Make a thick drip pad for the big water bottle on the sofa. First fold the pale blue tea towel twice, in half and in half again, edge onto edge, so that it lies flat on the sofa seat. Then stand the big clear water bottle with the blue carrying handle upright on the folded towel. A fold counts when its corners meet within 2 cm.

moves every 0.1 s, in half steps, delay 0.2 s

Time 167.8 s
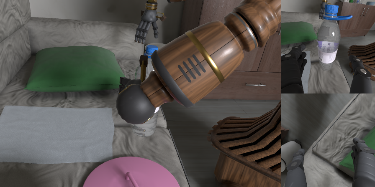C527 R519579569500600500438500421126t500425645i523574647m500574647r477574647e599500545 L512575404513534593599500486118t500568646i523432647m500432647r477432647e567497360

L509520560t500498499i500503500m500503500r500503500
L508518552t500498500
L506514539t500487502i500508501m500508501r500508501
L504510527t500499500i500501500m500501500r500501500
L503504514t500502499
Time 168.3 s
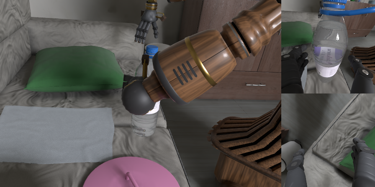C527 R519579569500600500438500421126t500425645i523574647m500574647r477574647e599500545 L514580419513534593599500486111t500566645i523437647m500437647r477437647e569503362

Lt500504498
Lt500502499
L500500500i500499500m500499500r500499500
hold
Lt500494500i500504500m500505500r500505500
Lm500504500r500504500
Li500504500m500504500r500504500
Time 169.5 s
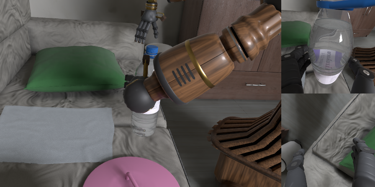C527 R519579569500600500438500421126t500425645i523574647m500574647r477574647e599500545 L514582423513534593599500486095t500558645i523445647m500445647r477445647e570504362

Lt500496500i500505500m500505500r500505500
Lt500496500i500505500m500505500r500505500
Lt500496500i500505500m500499500r500505500
Lt500496500i500505500m500499500r500499500
Lt500493500i500503500m500505500r500504500
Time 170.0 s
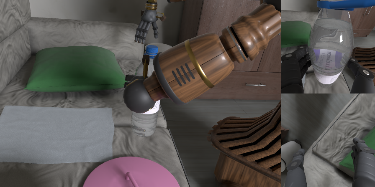C527 R519579569500600500438500421126t500425645i523574647m500574647r477574647e599500545 L514582423513534593599500486087t500554645i523452647m500450647r477451647e570504362

Lt500481500i500509500m500511500r500510500
Lt500470497i500516499m500517499r500517499
Lt500470497i500517499m500517500r500518499
Lt500469496i500519499m500519499r500520499
hold
Li500518498
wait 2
L500492500
L501486502
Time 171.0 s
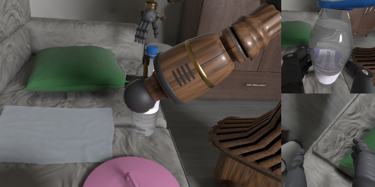C527 R519579569500600500438500421126t500425645i523574647m500574647r477574647e599500545 L514582423513534593599500486079t500549645i523455647m500453647r477454647e570504362

L503476510
L506464522
L513466545
L518470565
L519476580
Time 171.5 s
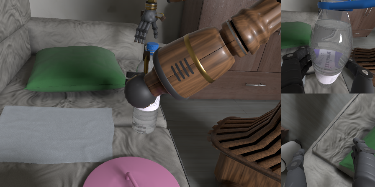C527 R519580569500600500438500421126t500425645i523574647m500574647r477574647e599500545 L515578426513534593599500486079t500549645i523455647m500453647r477454647e569500360

L516482588
L515488590
L512492592
L507494592
L505492591
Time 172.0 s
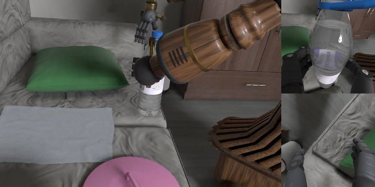C527 R519580569500600500438500421126t500425645i523574647m500574647r477574647e599500545 L519575447514534593599500486079t500549645i523455647m500453647r477454647e571502360

L503492592
L498492592
L496494591
L493494590
L489498588
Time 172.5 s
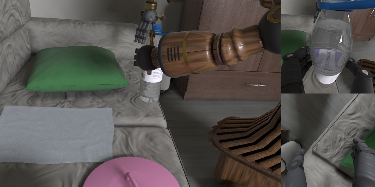C527 R519580569500600500438500421126t500425645i523574647m500574647r477574647e599500545 L520575473514534593599500486079t500549645i523455647m500453647r477454647e576521373

L487500582
L490502563
L493502541
L498504519
L500502504
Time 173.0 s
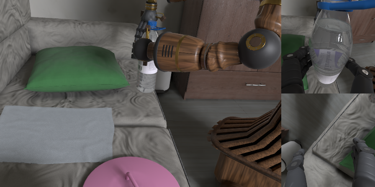C527 R519580569500600500438500421126t500425645i523574647m500574647r477574647e599500545 L517577496514534593599500486079t500549645i523455647m500453647r477454647e577536394

hold
Lt500469495i500516498r500517498
hold
hold
hold
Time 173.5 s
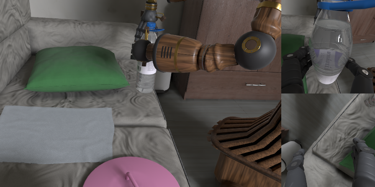C527 R519580569500600500438500421126t500425645i523574647m500574647r477574647e599500545 L516579499513534593599500486079t500549645i523455647m500453647r477454647e578538398

hold
L501490497
hold
L502490499
hold
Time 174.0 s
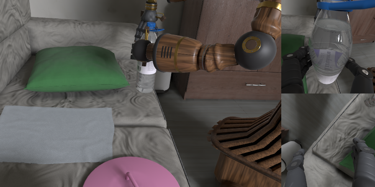C527 R519580569500600500438500421126t500425645i523574647m500574647r477574647e599500545 L516579499513534593599500486078t500549645i523455647m500453647r477454647e578538398

hold
hold
L501496497
L501500497
L502502499
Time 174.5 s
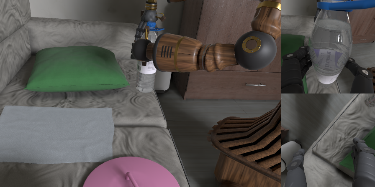C527 R519580569500600500438500421126t500425645i523574647m500574647r477574647e599500545 L517578499513534593599500486078t500549645i523455647m500453647r477454647e578538397

L502502499
L502504499
L501504497
L501504497
L501506497
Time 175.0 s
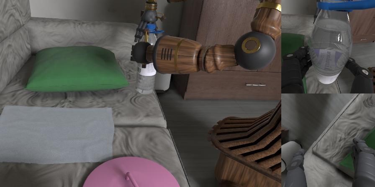C527 R519580569500600500438500421126t500425645i523574647m500574647r477574647e599500545 L517581499513534593599500486078t500549645i523455647m500453647r477454647e578538399

L501494497500500500500
hold
hold
hold
hold
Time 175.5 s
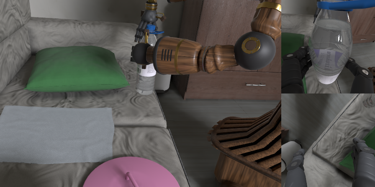C527 R519580569500600500438500421126t500425645i523574647m500574647r477574647e599500545 L517581499513534593599500486078t500549645i523455647m500453647r477454647e578539399

hold
hold
hold
hold
hold
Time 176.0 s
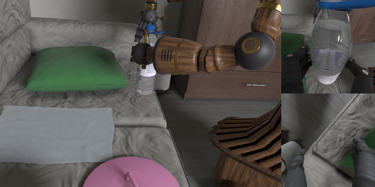C527 R519580569500600500438500421126t500425645i523574647m500574647r477574647e599500545 L517581499513534593599500486078t500549645i523455647m500453647r477454647e578539399

hold
L502498499t500483499i500509500m500510500r500510500
Lt500498500i500501500m500501500r500501500
Lt500501500i500499500m500499500r500499500
Lt500502500i500498500m500498500r500498500
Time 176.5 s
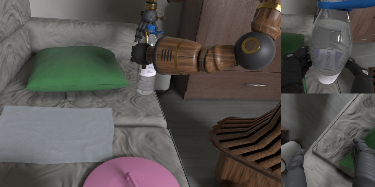C527 R519580569500600500438500421126t500425645i523574647m500574647r477574647e599500545 L517582499513534593599500486079t500549645i523455647m500453647r477454647e578539399

Lt500502500i500497500m500497500r500497500
Lt500505500i500493500m500494500r500494500
Lt500511500i500487500m500488500r500488500
Lt500509500i500490500m500492500r500491500
Lt500505500m500497500
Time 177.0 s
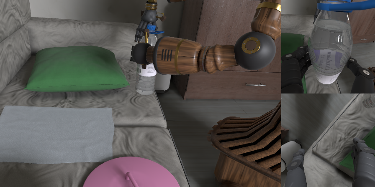C527 R519579569500600500438500421126t500425645i523574647m500574647r477574647e599500545 L517581499513534593599500486089t500554645i523450647m500448647r477449647e578539399

Lt500501500i500499500
L500500500
hold
hold
hold
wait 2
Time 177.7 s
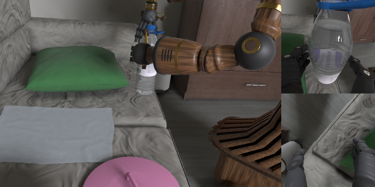C527 R519579569500600500438500421126t500425645i523574647m500574647r477574647e599500545 L517582499513534593599500486103t500562645i523440647m500441647r477440647e578539399

L500500500
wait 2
L500498496t500503500i500497500m500496500r500496500
L499496489t500507500i500492500m500492500r500492500
L497492479
L497488470
L494484456t500502500
L491478444
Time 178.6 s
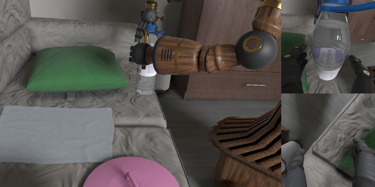C527 R519579569500600500438500421126t500425645i523574647m500574647r477574647e599500545 L516580496513534593599500486117t500568645i523433647m500433647r477433647e577537397

L491476436
L491474436
L492480448500500500500
L495488467
L499494485
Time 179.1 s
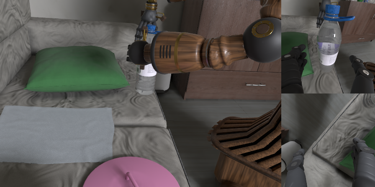C527 R519579569500600500438500421126t500425645i523574647m500574647r477574647e599500545 L514575480513534593599500486119t500569645i523432647m500432647r477432647e574527382

hold
hold
hold
L487504486495508507500t500506500i500494500m500494500r500494500
L470508470486518516500
L450514449475532526500t500505500
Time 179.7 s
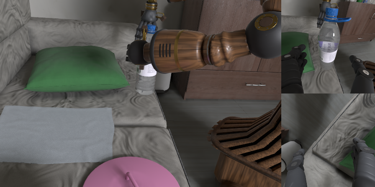C527 R519579569500600500438500421126t500425645i523574647m500574647r477574647e599500545 L513574476514535593599500485119t500569645i523432647m500432647r477432647e573524378

L433522431464544535500m500499500r500499500
L421526421458550543500
L418528415458554545500
L420528414455556544500
L420528414453554545500
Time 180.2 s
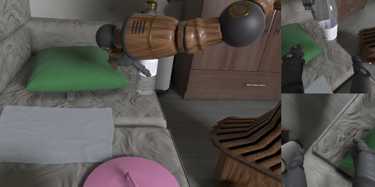C527 R519579569500600500438500421126t500425645i523574647m500574647r477574647e599500545 L497580459529566570583520448126t500576645i523426647m500426647r477426647e559520384

L419530417454554547500
L421530416456554546500
L425528419457552543500
L433528426458548543500
L448522443467538534500
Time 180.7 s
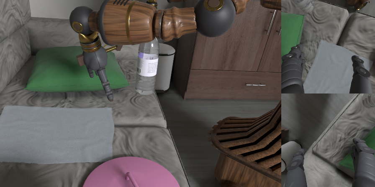C527 R519579569500600500438500421126t500425645i523574647m500574647r477574647e599500545 L475589434518596523537515408126t500576645i523426647m500426647r477426647e546519397

L466514463479526521500
L483506484490514512500
L496502495496504506500
L500500500
hold
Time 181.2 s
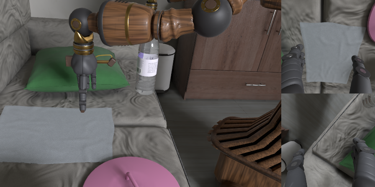C527 R519579569500600500438500421126t500425645i523574647m500574647r477574647e599500545 L464593423500600500510500400126t500576645i523426647m500426647r477426647e545520400

R500500500
R500508500e500510500 L500508500e501510502
R500522500e502526499 L500524500e499526503
R502540499e500538500 L501540502e499538503
R500550500e496530506 L500550500e500544504
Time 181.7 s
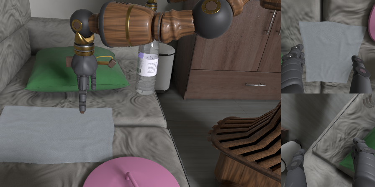C527 R519581569500600500438500422126t500425645i523574647m500574647r477574647e598501545 L464595422499600500510500401126t500576645i523426647m500426647r477426647e546521400

R500550500e495526507 L500550500e500544504
R500540500e499536503 L500540500e501540502
R500536500e500540500 L500536500e500538500
R500536500e500540500 L501536497e499538498
R500538500e500540500 L502536499e500540500
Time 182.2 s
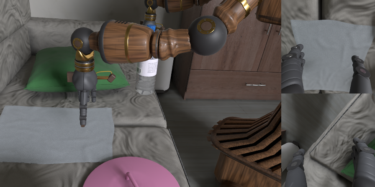C527 R519593569500600500438500422126t500425645i523574647m500574647r477574647e598510546 L464607423500600500510500401126t500576645i523426647m500426647r477426647e546532401

R500530500e505550496 L500528500e500538496
R500514500e505542493 L500514500e499526494
hold
hold
hold
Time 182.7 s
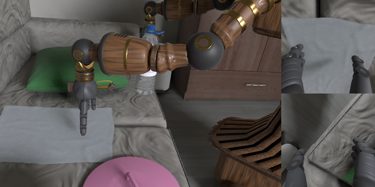C527 R519601569500600500438500422126t500425645i523574647m500574647r477574647e599522545 L464615423499600500510500401126t500576645i523426647m500426647r477426647e546542399

hold
hold
L500504500
L500508500
L500510500
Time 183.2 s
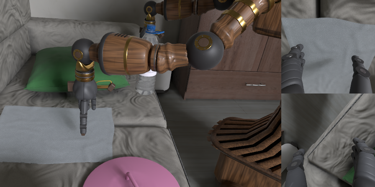C527 R519601569500600500438500421126t500425645i523574647m500574647r477574647e599522545 L464615423499600500510500401126t500576645i523426647m500426647r477426647e546541399

L500510500
L500512500
L500510500
L500510500
L500510500
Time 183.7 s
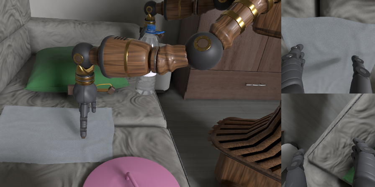C527 R519601569500600500438500421126t500425645i523574647m500574647r477574647e599522545 L464618423500600500510500401126t500576645i523426647m500426647r477426647e546542401

L502510499
L500510500
L500512500
L500510500
L502510499
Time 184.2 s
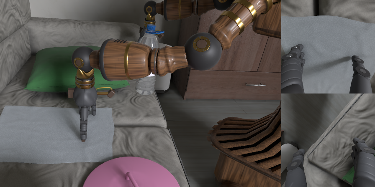C527 R519601569500600500438500421126t500425645i523574647m500574647r477574647e599522545 L464621423499600500510500401126t500576645i523426647m500426647r477426647e546543403

L502512499
L500500500
hold
hold
hold
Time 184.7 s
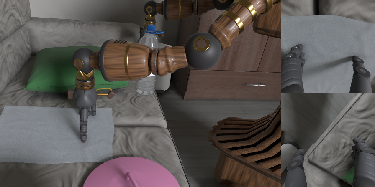C527 R519601569500600500438500421126t500425645i523574647m500574647r477574647e599522545 L464622423499600500510500401126t500576645i523426647m500426647r477426647e546543403

hold
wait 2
L504502505t500499501
L507504510
L513504518t500499501
L519506526
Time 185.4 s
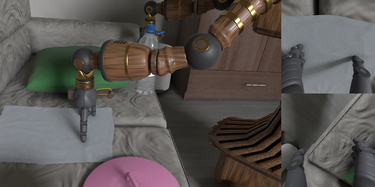C527 R519601569500600500438500421126t500425645i523574647m500574647r477574647e599522545 L464622423499600500510500401126t500576645i523426647m500426647r477426647e546543403

L522506532i500500499
L523506533
L527506529t500497501m500499500
L536506524
L545506518
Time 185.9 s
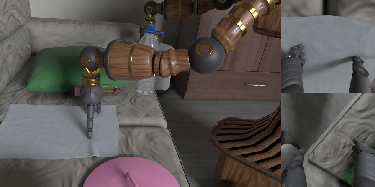C527 R519601569500600500438500421126t500425645i523574647m500574647r477574647e599522545 L469622429499600500510500401126t500577644i523427646m500426647r477426647e549546403

L550506511t500497501
L555506507t500497501i500500501m500501500
L558506505t500497501
L558506505m500502500
L558506505
